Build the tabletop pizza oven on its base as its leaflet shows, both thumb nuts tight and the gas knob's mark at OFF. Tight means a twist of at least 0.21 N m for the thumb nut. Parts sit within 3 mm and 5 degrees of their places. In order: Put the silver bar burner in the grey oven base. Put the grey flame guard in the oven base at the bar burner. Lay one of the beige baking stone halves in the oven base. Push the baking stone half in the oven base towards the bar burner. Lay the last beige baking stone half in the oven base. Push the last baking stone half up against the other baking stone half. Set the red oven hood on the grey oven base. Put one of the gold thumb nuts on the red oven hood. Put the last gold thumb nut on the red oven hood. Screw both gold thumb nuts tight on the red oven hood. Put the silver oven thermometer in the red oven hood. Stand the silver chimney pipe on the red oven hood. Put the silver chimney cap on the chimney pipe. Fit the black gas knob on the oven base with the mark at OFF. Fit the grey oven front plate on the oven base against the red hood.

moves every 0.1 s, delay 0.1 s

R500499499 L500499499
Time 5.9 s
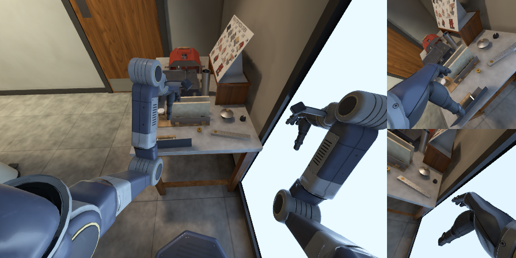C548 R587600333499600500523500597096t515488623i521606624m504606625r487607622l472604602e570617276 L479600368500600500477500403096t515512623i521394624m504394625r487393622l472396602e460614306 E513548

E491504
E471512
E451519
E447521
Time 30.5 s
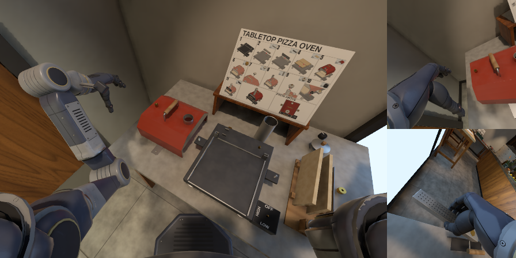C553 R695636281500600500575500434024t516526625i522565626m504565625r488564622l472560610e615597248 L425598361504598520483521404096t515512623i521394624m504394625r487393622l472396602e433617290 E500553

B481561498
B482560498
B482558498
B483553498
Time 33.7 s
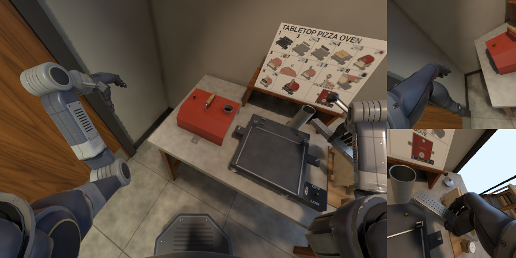C553 R636625335500600500590500544024t515526624i522565626m505565625r488564622l472560610e607608251 L426598361504598520483521404096t515512623i521394624m504394625r487393622l472396602e434617290 E500553

R466498529500482500500e500497514
R467499529500482500500e500497515
R469501529501482500500e499497515
R470504528501482500500e498498514
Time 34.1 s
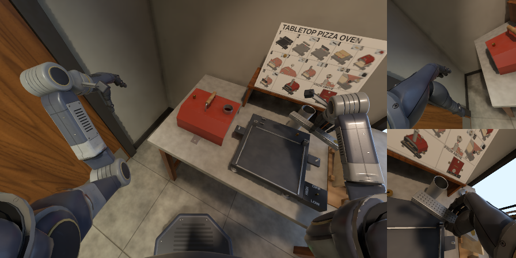C553 R624626347500600500577500564024t516526624i522565626m505565625r488564622l472560610e607607258 L426597361504598520483521404096t515512623i521394624m504394625r487393622l472396602e434617290 E500553

R470509527500482500500e497499514
R471514526500482500500e496501512
R474518522501483500500e494503508
R478521516501485501500e494505504
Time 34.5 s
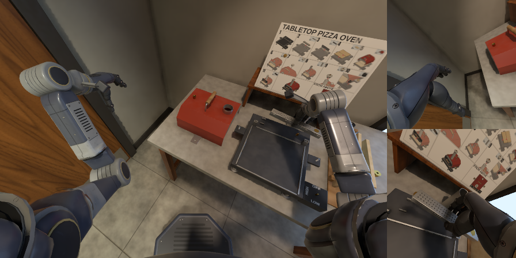C553 R612632359500600500556500583024t516526624i522565626m505565625r488564622l472560610e605607262 L426597361504598520483521404096t515512623i521394624m504394625r487393622l472396602e434617290 E500553

R485520510501488501500
R491517506501491500500
R495509502
R498502500500499500500
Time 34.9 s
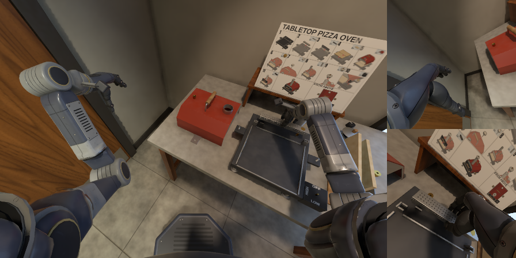C553 R607640362499600500544500590024t516526624i522565626m505565625r488564622l472560610e603609262 L426597361504598520483521404096t515512623i521394624m504394625r487393622l472396602e434617290 E500553

hold
hold
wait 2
R500498498
hold
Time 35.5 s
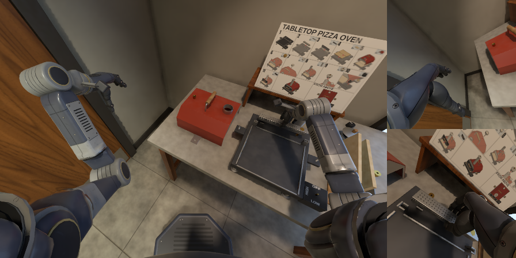C553 R607640362499600500544500590024t516526624i522565626m505565625r488564622l472560610e603609262 L426597361504598520483521404096t515512623i521394624m504394625r487393622l472396602e434617290 E500553

R500498498
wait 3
R500499500
R502500501501500501500
R503501502502500502500
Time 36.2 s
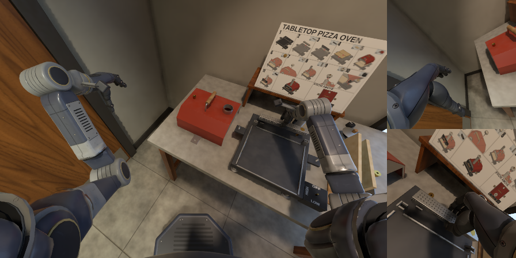C553 R608640363499600501544500590024t516526624i522565626m505565625r488564622l472560610e603609262 L426597361504598520483521404096t515512623i521394624m504394625r487393622l472396602e434617290 E500553

R503502501
R501503500
R499503499
R498504499
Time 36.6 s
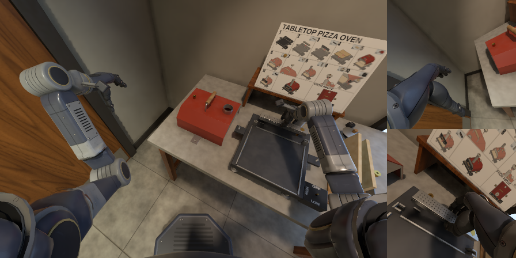C553 R608642363498600502544499590024t515526624i522565626m505565625r488564622l472560610e603610262 L426597361504598520483521404096t515512623i521394624m504394625r487393622l472396602e434617290 E500553

R499504499
R499504499
R500504499
R500504498
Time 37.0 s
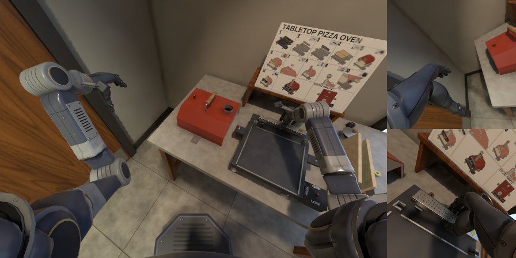C553 R608644363498600502544499590024t515526624i522565626m505565625r488564622l472560610e602611262 L426597361504598520483521404096t515512623i521394624m504394625r487393622l472396602e434617290 E500553

R499504498
R499504499
R499504499
R499504499
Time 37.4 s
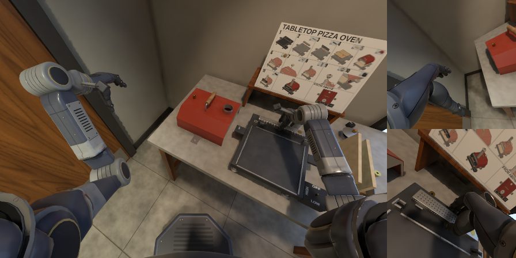C553 R608647363498600502544499590024t516526624i522565626m505565625r488564622l472560610e601612261 L426597361504598520483521404096t515512623i521394624m504394625r487393622l472396602e434617290 E500553

R499503499t503525492i498484494m500496499r500497499
hold
hold
R500499499500500500500
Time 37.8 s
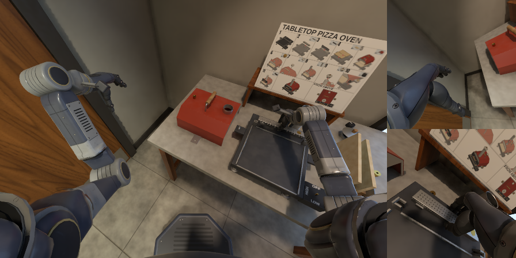C553 R608648363498600502544499590024t515526624i520565626m504565625r488564621l472560610e601612261 L426597361504598520483521404096t515512623i521394624m504394625r487393622l472396602e434617290 E500553

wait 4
R500498499
hold
hold
hold
R499499499t502515496i500490497m500497499r500498499
Rt500503500i500498500m500499500r500499500
Rt500499500i500501500m500501500r500501500l500501500
Rt500498500i500502500m500503500r500503500l500503500
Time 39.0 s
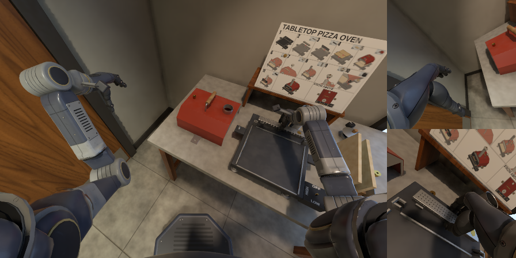C553 R608648363498600502544499590027t515524625i520567626m504566626r488565622l472560610e601612261 L426597361504598520483521404096t515512623i521394624m504394625r487393622l472396602e434617290 E500553

Rt500497500i500503500m500504500r500504500l500505500
Rt500495500i500506500m500506500r500507500l501508500
Rt500492500i500510500m500509500r500511500l500516500
Rt500494500l500514500
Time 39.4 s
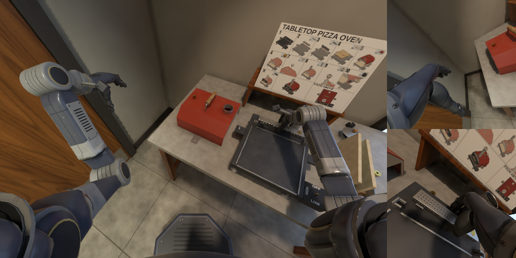C553 R608648363498600502544499590039t515519625i520573626m504573626r488573622l472570610e601612261 L426597361504598520483521404096t515512623i521394624m504394625r487393622l472396602e434617290 E500553

Rt500497500i501504500
hold
hold
hold
R500496499
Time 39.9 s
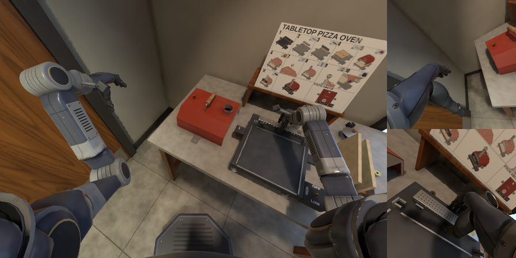C553 R608648363498600502544499590046t515516624i521577626m504577626r488578621l472579610e601612261 L426597361504598520483521404096t515512623i521394624m504394625r487393622l472396602e434617290 E500553

R499487498
R501476495500502501500
R506469489500507501500
R513467482501511501500
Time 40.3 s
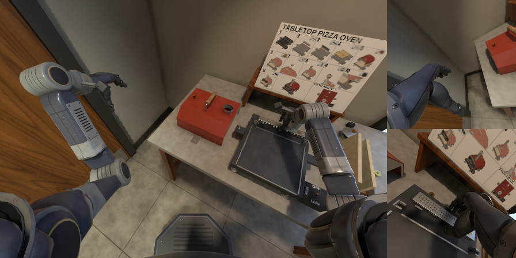C553 R610639361497600502549499587046t515516624i521577626m504577626r488578621l472579610e603610261 L426597361504598520483521404096t515512623i521394624m504394625r487393622l472396602e434617290 E500553

R524472476501514502500e508495490
R534479474501517502500e508495488
R539485475501517502500e506497489
R540490477501517502500e505498491
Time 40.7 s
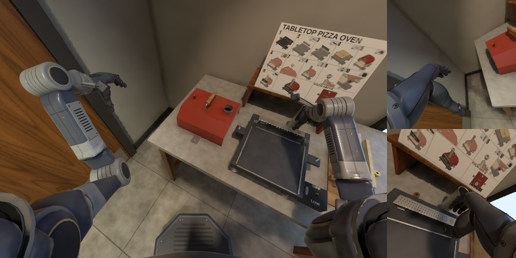C553 R621630352496600505566499575046t515516624i521577626m504577626r488578621l472579610e605609256 L426597361504598520483521404096t515512623i521394624m504394625r487393622l472396602e434617290 E500553

R541494477501517502500e504498491
R541497477501517502500e503498491
R541500476501517501500e503498492
R540501475501517501500e503499492
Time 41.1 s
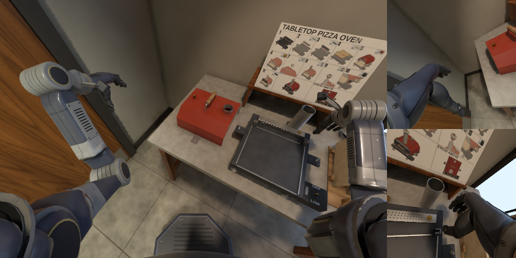C553 R641628341494599509585501553046t515516624i521577626m504577626r488578621l472579610e607608252 L426597361504598520483521404096t515512623i521394624m504394625r487393622l472396602e434617290 E500553

R540501473501517502500e503498492
R539500472501517502500e503497493
R538499473502517501500e504496494
R537499473502517501500
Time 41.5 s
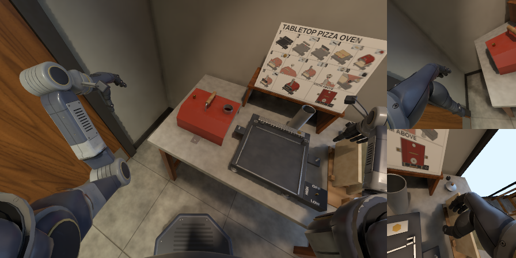C553 R657628331493599512595502532046t515516624i521577626m504577626r488578621l472579610e608607248 L426597361504598520483521404096t515512623i521394624m504394625r487393622l472396602e434617290 E500553

R537499472501517501500
R536500472501517502500
R536502473501517502500
R536506473501517501500
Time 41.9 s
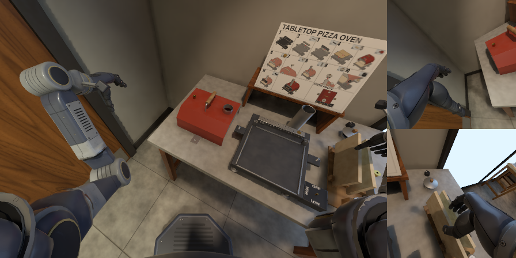C553 R676629318494599516600506503046t515516624i521577626m504577626r488578621l472579610e610605247 L426597361504598520483521404096t515512623i521394624m504394625r487393622l472396602e434617290 E500553

R536511473501517501500e506491500
R532517476501517501500e506492501 L499500499
R524522481501515501500
R515525487501513501500
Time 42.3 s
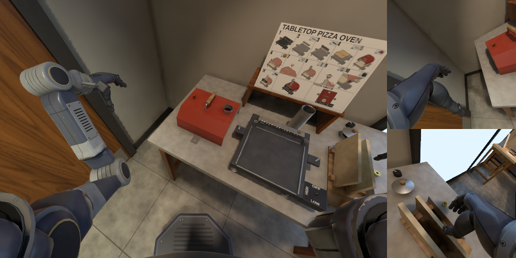C553 R690636308496598519597508478046t515516624i521577626m504577626r488578621l472579610e613601248 L426597361504598520483521404096t515512623i521394624m504394625r487393622l472396602e434617290 E500553

R507523493501510500500
R502517496501507500500
R500508497
R499501499
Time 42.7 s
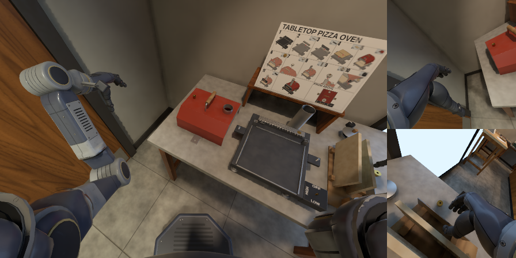C553 R693644306497598520594510468046t515516624i521577626m504577626r488578621l472579610e612602250 L425597361504598520483521404096t515512623i521394624m504394625r487393622l472396602e434617290 E500553

hold
hold
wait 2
R498498499
hold
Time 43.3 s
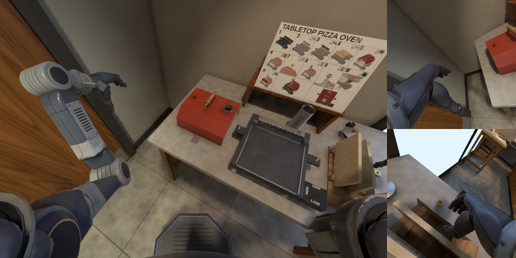C553 R692644306497598520594509468046t515516624i521577626m504577626r488578621l472579610e612603250 L426597361504598520483521404096t515512623i521394624m504394625r487393622l472396602e434617290 E500553

R499499499
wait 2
Rt500505500i500496500m500497500r500498500l500499500
Rt500512500i500488500m500489500r500489500l500491500
Rt500508499i500496499m500498499r500492500l500493500
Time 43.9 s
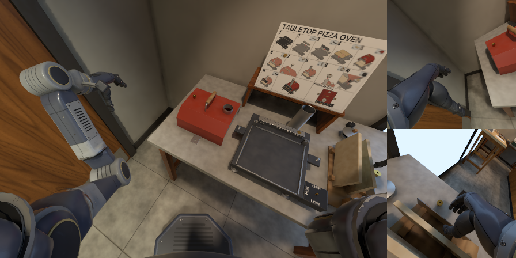C553 R692644306497598520594509468037t515521625i521573626m504573626r488575622l472577610e611603250 L426597361504598520483521404096t515512623i521394624m504394625r487393622l472396602e434617290 E500553

Rt500501500i500496500m500498500r500499500l500501499
Rt500503500i500496500m500495500r500496500l500497499
Rt500502500m500495500l500495500
Rt500504500m500495500
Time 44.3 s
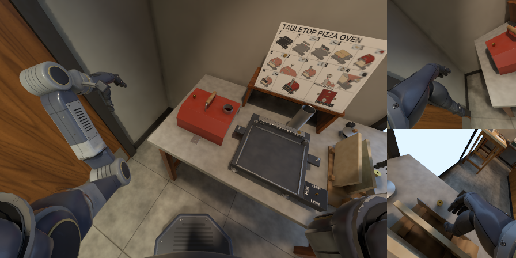C553 R692644306497598520594509468025t515526624i521566626m504567625r488567622l472570609e611603250 L426597361504598520483521404096t515512623i521394624m504394625r487393622l472396602e434617290 E500553

Rt500508498i500495498m500498499
Rt500501500i500500499m500499500
R499507500t500500501i500501500
R499518500t500498501
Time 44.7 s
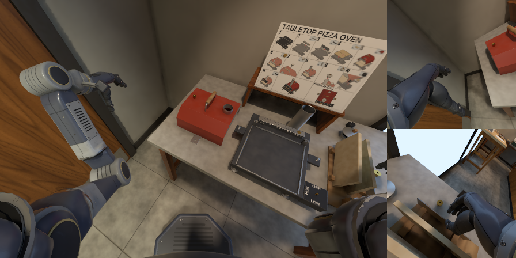C553 R692647306497598520594509468022t515528624i521565625m504566625r488566622l472568609e611603250 L426597361504598520483521404096t515512623i521394624m504394625r487393622l472396602e434617290 E500553

R500524500499500499500
R500524501
R500523500
R500520499
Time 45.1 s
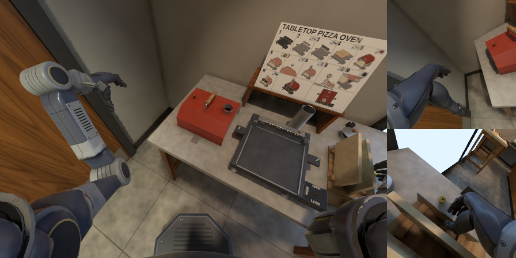C553 R693658307498598519594508468022t515529624i521565625m504566625r488566622l472568609e610605252 L426597361504598520483521404096t515512623i521394624m504394625r487393622l472396602e434617290 E500553

R499512499
hold
R499499499
hold
Rt500503500i500497500m500497500r500498500l501497500
Rt500505500i500495500m500495500r500495500l501494500
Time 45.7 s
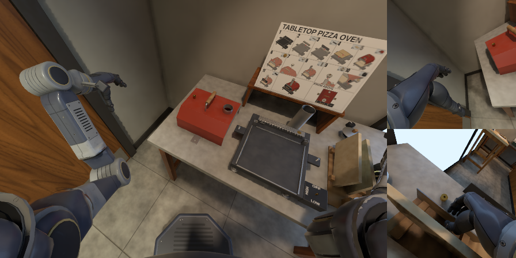C553 R693660307498598519594508468022t515529624i521565625m504566625r488566622l472568609e609605253 L426597361504598520483521404096t515512623i521394624m504394625r487393622l472396602e434617290 E500553

Rt500505500i500495500m500495500
Rt500505500i500495500m500495500r500495500l500495500
Rt500504500i500495500m500495500r500495500l500495500
Rt500504500i500495500m500495500r500495500l500494500
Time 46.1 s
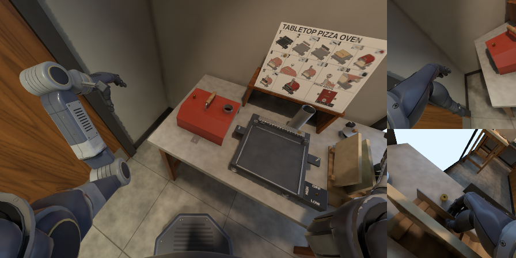C553 R693660307498598519594508468010t515535624i521559626m504559625r488560622l473562610e609605253 L426597361504598520483521404096t515512623i521394624m504394625r487393622l472396602e434617290 E500553

Rt500504500i500494500m500495500r500495500l500494500
Rt500505500i500494500m500495500r500495500l500494500
Rt500503500i500497500m500495500r500495500
Rt501509496i499494497m500498498r500494500l500496500
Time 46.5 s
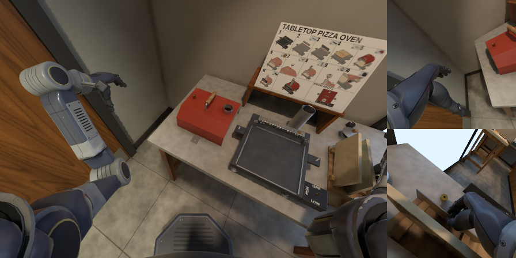C553 R693660307498598519594508468001t515538625i522555627m504553626r488554622l472554610e609605253 L426597361504598520483521404096t515512623i521394624m504394625r487393622l472396602e434617290 E500553

Rt502521491i498488494m500497497r500496500
Rt503530485i498483492m500494496
R499498500t503528486i499483492r501496498
R499491500i500482492r501495497
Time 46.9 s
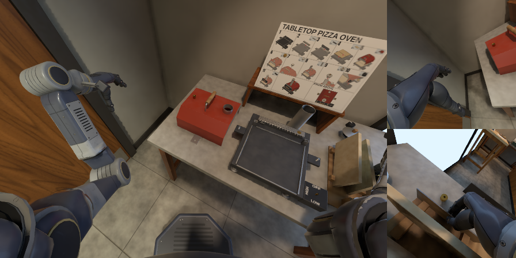C553 R693660307498598519594508468000t515541623i520555626m504553624r488550622l472551610e609605253 L425597361504598520483521404096t515512623i521394624m504394625r487393622l472396602e434617290 E500553

R499482500t503526487i500481492l500499500e504495497
R499477500r500496498e505494496
R499477499
R499484499
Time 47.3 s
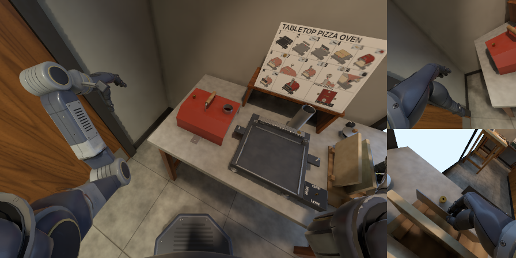C553 R693654307498598519594508468000t517541624i521554626m504552624r487549621l472550610e610604251 L425597361504598520483521404096t515512623i521394624m504394625r487393622l472396602e433617290 E500553

hold
hold
Rt499525488i499480491
hold
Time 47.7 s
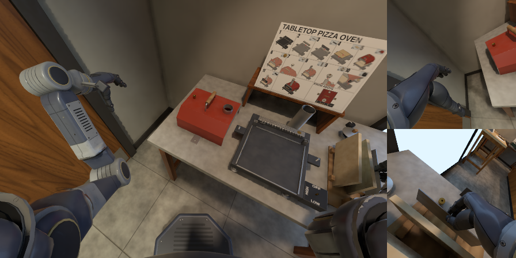C553 R693651307498598519594508468000t518542623i520555626m504552624r487548621l472550610e610604251 L425597361504598520483521404096t515512623i521394624m504394625r487393622l472396602e434617290 E500553

R499496499 L499498499
R499490499e500492500 L498493499e500493500
R499482499e500484500 L499485499e500484499
R499476498e500479501 L499478498e500479501
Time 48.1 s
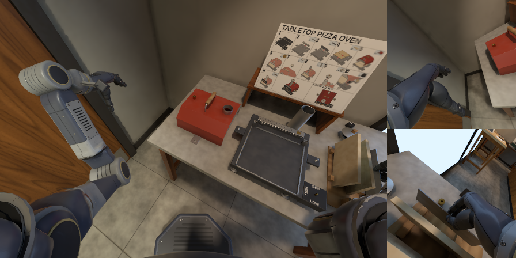C553 R693651307498598520594508468000t518542623i521555626m504552624r487548621l472550610e611605251 L425597361504598520483521404096t515512623i521394624m504394625r487393622l472396602e433618290 E500553

R498473498t498525487i499480490e500479500 L498474498e500477503
R499474499e501479501 L498476499e500477503
R499478499e501479501 L499480499e500480500
R499481499t497525488e500480501 L499483499e500482498
